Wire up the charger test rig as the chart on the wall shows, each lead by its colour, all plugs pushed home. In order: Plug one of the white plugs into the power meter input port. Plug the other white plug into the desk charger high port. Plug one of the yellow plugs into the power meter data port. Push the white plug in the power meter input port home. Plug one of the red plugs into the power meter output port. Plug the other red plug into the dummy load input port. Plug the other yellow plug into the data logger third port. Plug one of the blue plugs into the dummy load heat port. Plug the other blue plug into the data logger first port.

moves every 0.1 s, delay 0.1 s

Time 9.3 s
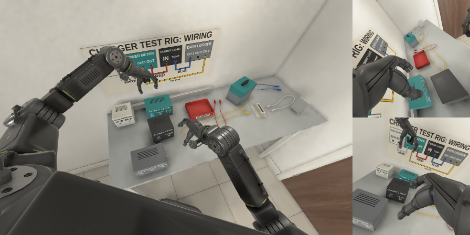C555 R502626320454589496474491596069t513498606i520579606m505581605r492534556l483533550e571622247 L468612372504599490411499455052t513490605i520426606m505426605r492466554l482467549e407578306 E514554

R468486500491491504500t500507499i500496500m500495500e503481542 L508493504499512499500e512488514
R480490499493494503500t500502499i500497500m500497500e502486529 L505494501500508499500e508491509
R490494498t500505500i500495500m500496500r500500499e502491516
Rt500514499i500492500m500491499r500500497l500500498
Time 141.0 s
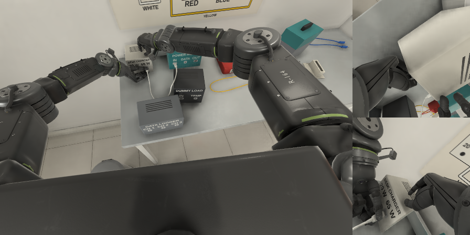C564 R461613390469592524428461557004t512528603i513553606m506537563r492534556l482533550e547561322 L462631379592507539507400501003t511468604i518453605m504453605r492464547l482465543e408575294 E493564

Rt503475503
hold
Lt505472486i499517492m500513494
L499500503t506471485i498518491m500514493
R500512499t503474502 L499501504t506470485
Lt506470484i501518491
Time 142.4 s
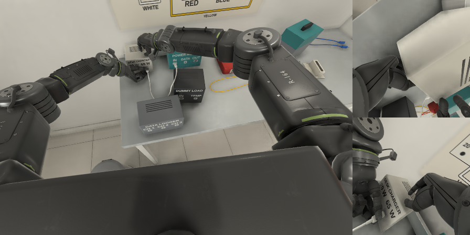C564 R461613390469592524428461557005t513527603i513553606m506537563r492534556l482533550e548561322 L462631380592507539507400501002t508467604i518454605m508453605r492464547l482465543e409576294 E493564

L499498501498500500500
L499497502496500499500
L499497502494500499500t511470484m496516491
L499496502493500498500
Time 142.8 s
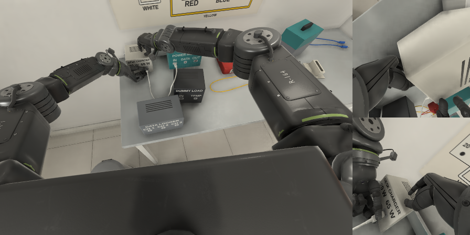C564 R461613390469592524428461557005t513528603i513553606m506537563r492534556l482533550e548561322 L462631380592507539507400503001t509467604i521454605m508452605r492464547l482465543e409575294 E493564

L499497502492500498500
L499498502493500499500t512470484m500515491
L499498502495500499500
hold
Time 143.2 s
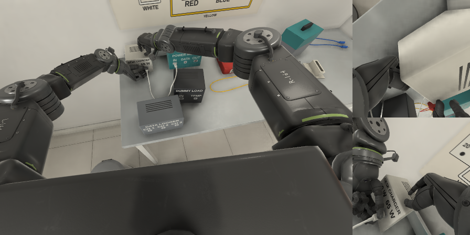C564 R461613390469592524428461557005t513528603i513553606m506537563r492534556l482533550e548561322 L461630380592509538505401512002t509467604i521453605m504452605r492464547l482465543e412575296 E493564

Rt504472502
hold
Lt513470484i495518491
hold
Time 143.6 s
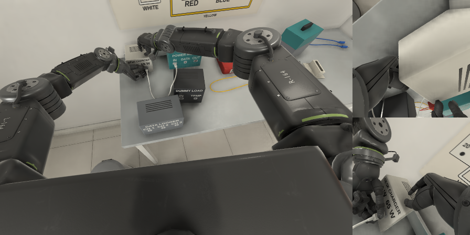C564 R461613390469592524428461557004t513528603i513553606m506537563r492534556l482533550e548561322 L461630380592509538504401514002t510467604i521453605m505452605r492464547l482465543e412575297 E493564

hold
L499501502
L499502503i495518490
L498502505t513469483
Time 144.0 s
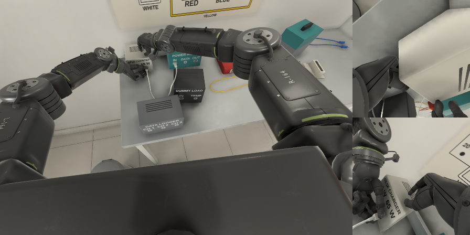C564 R461613390469592525428461557004t513528603i513553606m506537563r492534556l482533550e547561322 L461630380592509538504401514002t511467604i521453605m505453605r492464547l482465543e412575297 E493564

L498502506
L498501507
Rt505471502 L498501507
hold
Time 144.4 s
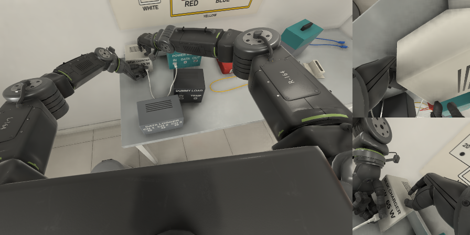C564 R461613390469592525428461557004t513528603i513553606m506537563r492534556l482533550e547561322 L461631381592509537504401514002t511468604i519454605m505453605r492464547l482465543e414575298 E493564

hold
hold
L498501502t514469483i497517492
L499501501
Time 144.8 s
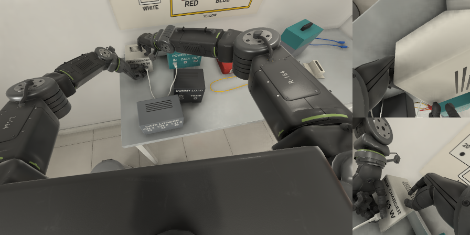C564 R461613390469592525428461557004t513528603i513553606m506537563r492534556l482533550e547561322 L461631382592509537504401514002t511468604i519454605m505453605r492464547l482465543e415575298 E493564

L499500500t514470484i497516492
Lt510477489i496512494m500511494
L498500501t503492497i499504498m500504498
Lt499500500i501500500m499499500
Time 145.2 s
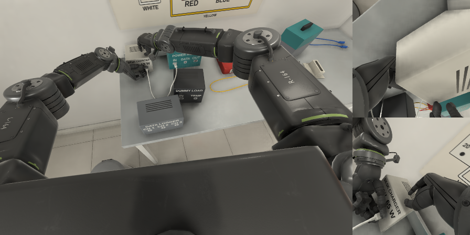C564 R461613390469592525428461557004t513528603i513553606m506537563r492534556l482533550e547561322 L461631381592509538504401514002t512468604i519454605m505453605r492464547l482465543e414575297 E493564

Lt499501500i501499500m499499500
Lt500501500i500499500m499498500
Rt504471502 Lt501502500i500498500m500498500
Lt501503500i500496500m500496500
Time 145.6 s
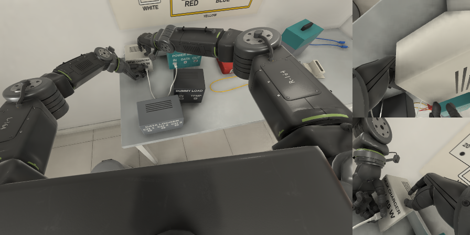C564 R461613390469592524428461557005t513527604i513553606m506537563r492534556l482533550e548561322 L461631381592509538504401514007t511471605i520452605m505450605r492464547l482465543e414575297 E493564

Rt503471502 Lm500498500
Rt503471501 Li501496500
Lm500501500
hold
Rt502471502 L501500498
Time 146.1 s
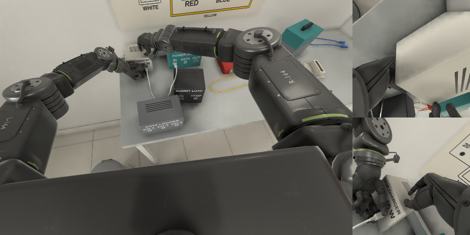C564 R461613390469592524428461557005t513527603i513553606m506537563r492534556l482533550e548561322 L461631381592509538504401514012t511473605i521449605m505448605r492464547l482465543e414575297 E493564

Rt502472502 L502500496t501496500i499500501m501503500r500502508l500502507
L502499496t501494500i499503501m501505500
Lt501494500m500505500
Lt501494500i500506500m500501500
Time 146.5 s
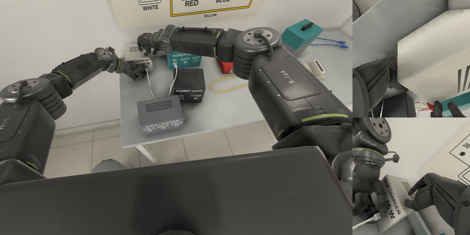C564 R461613390469592524428461557005t513527603i513553606m506537563r492534556l482533550e548561322 L462630380592509538504401514007t512470605i520449606m506451606r492466554l482467549e412575296 E493564

Rt502473502 Lt500500499i500506499
Lt500498499i500504500m500503499
Rt502474502 Lt501486495i498506497m499508496r500500499l501500499
Lt503475490i497510495m499513494r500500497l501500498
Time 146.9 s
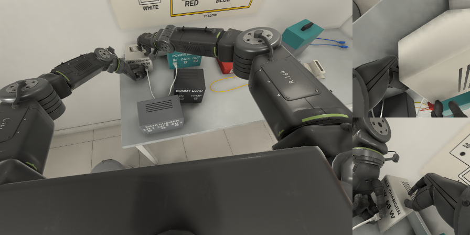C564 R461613390469592524428461557005t513527603i513553606m506537563r492534556l482533550e548561322 L462630380592509538504401514006t513470605i521452606m506451606r492466555l482467550e412575296 E493564

Lt504468484i497514493m499516492
Ll500500498
Rt501475503 Lt504471485r500500498l500500498
Lr500500498
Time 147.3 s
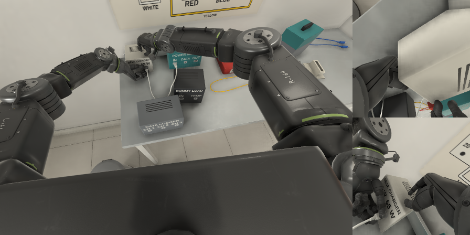C564 R461613390469592524428461557005t513527603i513553606m506537563r492534556l482533550e548561322 L462630380592509538504401514002t512467605i521453605m502452606r492466553l482467548e412575296 E493564

Rt501476503 L500501500t504470484m503515491r500500498l501500498
Lt502474487i496513494m504513492r500500498
Lt502472486i495515494m503515492r500500498l500500498
Rt501475502 Lt502471485i495515493r500500498
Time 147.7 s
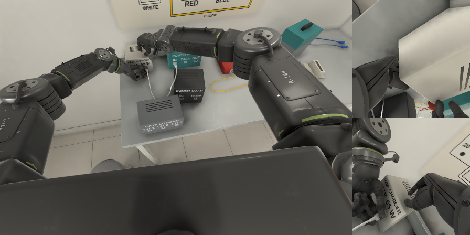C564 R461613390469592524428461557004t512528604i513553606m506537563r492534556l482533550e548561322 L462630380592509538504401514002t514467605i522453605m506452606r492466550l483467546e412575296 E493564

Lt503470484m498516491r500499498l500500498
L500501500t504468483i496516492m502517490l500499499
Rt501474502 L500502501
L499502503r499499499
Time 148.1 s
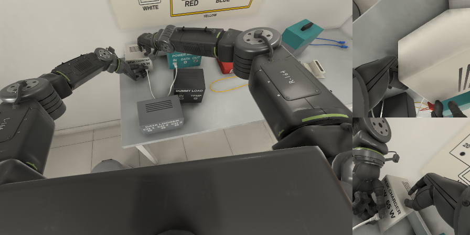C564 R461613390469592524428461557004t512528603i513553606m506537563r492534556l482533550e548561322 L462630380592509538504401514002t512467605i521453605m505452606r492466548l482467544e412575296 E493564

L499502504m498516491l500499499
L499501504
L499500504
R500511499
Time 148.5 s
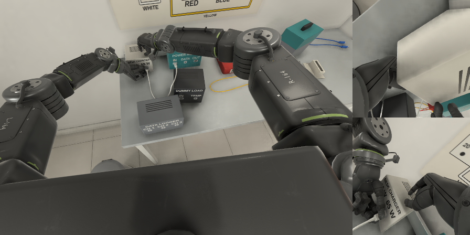C564 R461613390469592524428461557004t512528603i513553606m506537563r492534556l482533550e547561322 L462631381592509538504401514002t510467604i520454605m508452606r491465547l482465543e414575297 E493564

Lt507468482i497514493r500499500
hold
hold
L499499504t509467481i496515493m495518490
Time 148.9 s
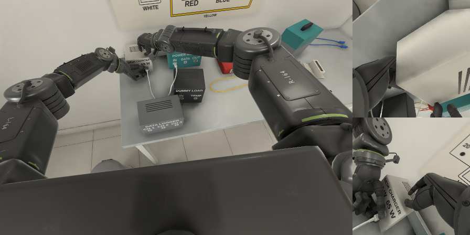C564 R461613390469592524428461557004t512528603i513553606m506537563r492534556l482533550e548561322 L462631381592509538504401514001t510467604i521454605m509452606r491464547l482465543e414575297 E493564

L498499505t510466480i495516492m495519489
Lt510466479
L498499505m497520488
hold
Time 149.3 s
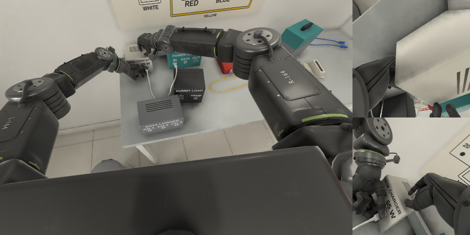C564 R461613390469592525428461557004t512528603i513553606m506537563r492534556l482533550e547561322 L461631381592509537504401514001t509466604i519454605m506451606r491464547l482465543e415575298 E493564

hold
Lt513466480
hold
Rt502474502
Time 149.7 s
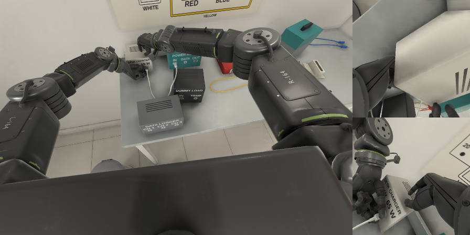C564 R461613390469592525428461557004t512528603i513553606m506537563r492534556l482533550e547561322 L461631381592509537504401514001t508466604i520454605m505451606r491464547l482465543e415576298 E493564

hold
L499499503t514465479i496517492
hold
L499499501
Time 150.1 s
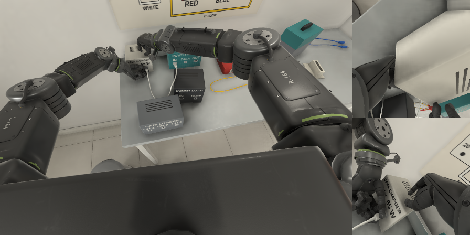C564 R461613390469592525428461557004t512528603i513553606m506537563r492534556l482533550e547561322 L461631381592509537504401514001t509466604i520454605m505451606r491464547l482465543e415576298 E493564

L500499500
Rt503475503 L500500499
L500501498
Li495518490
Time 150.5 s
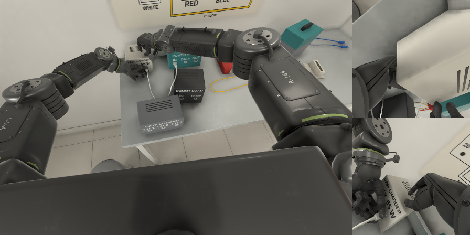C564 R461613390469592524428461557004t512528603i513553606m506537563r492534556l482533550e548561322 L461631381592509538504401514002t511467604i521454605m505451606r491464547l482465543e413575297 E493564

hold
Rt502476503
hold
hold
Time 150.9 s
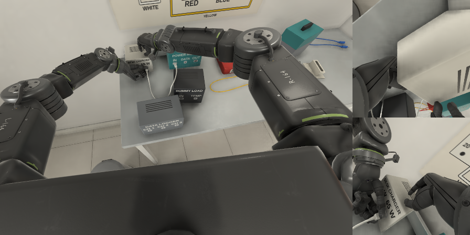C564 R461613390469592524428461557004t513528603i513553606m506537563r492534556l482533550e548561322 L461631380592509538504401513002t512467605i520454605m505452606r491464547l482465543e413575296 E493564

L500500500t506480492i498509496m500510495
L500499501t499500500i500501500m500500501
Lt500501500i500499500m500499500
Lt500501500i500499500m499498500
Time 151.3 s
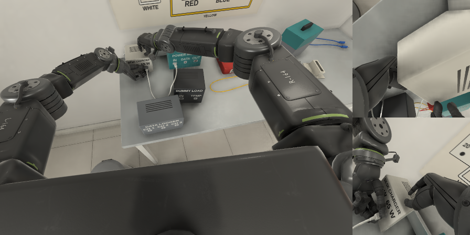C564 R461613390469592524428461557004t513528604i513553606m506537563r492534556l482533550e548561322 L461630380592509538505401514005t511469605i520452605m505451607r491464547l482465543e413575297 E493564

Rt501475502 Lt501501499i500498499m499498499
Lt501502499i500498499m500498499
Lt501503500i500497500m500497500
Lm500498500
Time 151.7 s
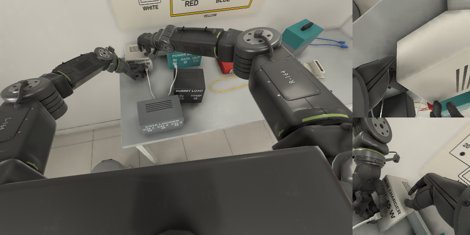C564 R461613390469592524428461557004t513528604i513553606m506537563r492534556l482533550e548561322 L461630380592509538504401514009t511470604i520450605m505448606r491464547l482465543e413575297 E493564

R500507499 L498500499t500503500i500499500m500501500r500500501l500500501
R499499499 L495500497t501501500i500501500r500500503l500502505
R500486498500501500500 L489498494r500501503l500501504e489494496
R502469496499502500500t501476502 L482494489r500502505l501502503
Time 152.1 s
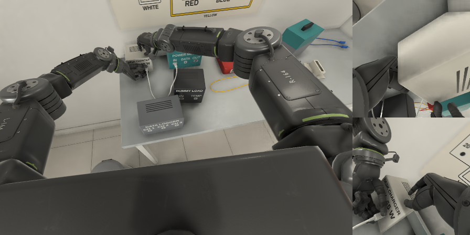C564 R461612389470592524427461557007t512525604i513553606m506537563r492534556l482533550e548560321 L461630380592509538504401514012t512473604i520449605m505449606r491464549l481466545e412575296 E493564

R509462493497505501500 L480481485r500501503l501501502
R517466489493510503500t499506500 L482463483r500500503l501501502
R524477486490514504500t500494499i501496499m500500499r500500499e528491500 L489449486t500501500i500498500m501499500r500500502
R528486486488517505500t499491498i500501500r499500500 L497442493l500500501
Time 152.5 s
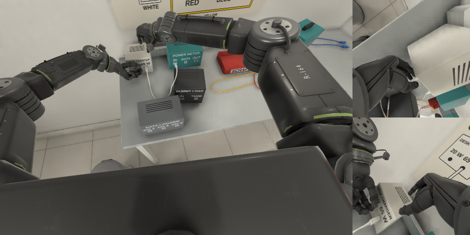C565 R465602387470593522433463564024t513508606i513553606m506537563r492534556l482533550e554556322 L454623375592509538504401514011t513473605i520449605m505449606r491465553l482468548e404570291 E493564

R530490486488518505500t500495498 L505441500t500503500i500497500m500497500r500500501l500500501
R531491486488519506500t500506499 L512441507r500500501e500469506
R532492486488519506500t500510500i500502500m500500501 L515440509t500503500i500497501m500496500
R531493486487518505500t500512500r501500500 L516439509
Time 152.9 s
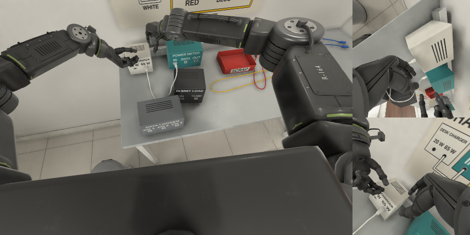C565 R476598382467593515453470583026t513507605i513554605m506537562r491534556l482533550e567555320 L456601376592510538505401514018t512476605i520446605m505445606r492466555l482468550e398556290 E493564

R531493486487518505500t500513500 L515441507t500503500i500497500m500497500r500501501
R530492487487518505500t500513500 L514447506
R531492487487519505500t500503499i500497499m500500499 L511457504
R531492488486519505500t500507498i501492497m500500498r500500498l501500498e520493494 L508469503i500499500
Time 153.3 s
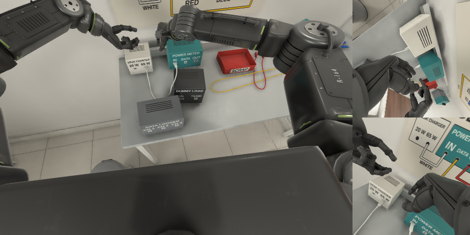C565 R484596378464593509471480594013t513519605i513554605m506537563r492534556l482533550e574555319 L460584378592510538505401514023t512478605i520443605m505443606r492466556l482468550e399550292 E493564

R531493488486518505500t500501500i500501500m500499500r499500500l501500500 L504482501
R530492488486518505500t500505500i500499500m500499500l500500499 L502491501
R529492487487518505500t500499501i499506502r500500501l500500501
R529491487487518505500t500500501i499504501
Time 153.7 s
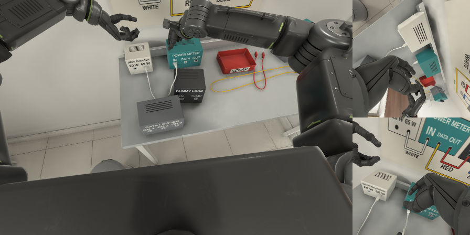C565 R494593374460591503493494600008t513523604i513552605m506536562r491534555l482533550e581554316 L462578379592509538504401514024t512479605i520442605m505443606r492467556l482468550e400546293 E493564

R530491487487518505500t500499500
R531491487486518505500i500502500
R531492487486518505500i500502500
R531492486486518505500
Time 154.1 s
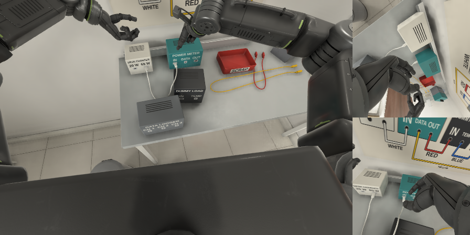C565 R504590370454589499514509599011t513522604i513556605m506536562r492534556l482533550e588552313 L462578380592509538504401514024t512479605i520442605m505443606r492467556l482468550e400546293 E493564

R530493486487518505500t500499500e517492490
R529494486487518505500e516486491 L500499498
R529494487486518505500i500501500e515482490 Le502501502
R529493487486519505500e515481489
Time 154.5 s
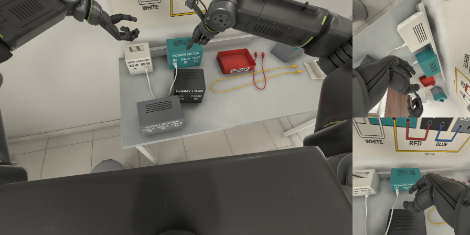C565 R515588365447585497536526589012t513521604i513557605m506536562r492534556l482533550e596549308 L462578379592509538504401514024t512479605i520442605m505443606r492467556l482468550e400546293 E493564

R528493487487518504500e514482489
R525493487488516504500e511481490
R520494489490512503500e509482491
R514495492493509502500e507487493
